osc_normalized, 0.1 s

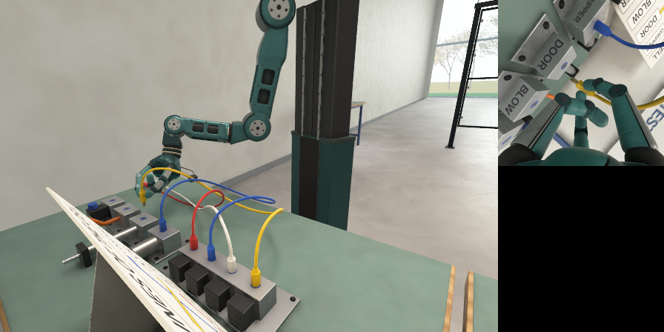R 518 18 108, 62 66 -42, 26 32 91, 20, tips 0 29 104, 11 6 152, -11 7 152. Base. Camera 540 733 387, -41 -86 -30, -89 44 -4

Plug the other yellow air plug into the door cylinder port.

[0.010, 0.017, -0.047, 0.009, -0.008, -0.007, 0.93, 0.000, 0.000, 0.000, 0.000, 0.000, 0.000, 0.000, 0.000, 0.000, 0.000, 0.000, 0.000]
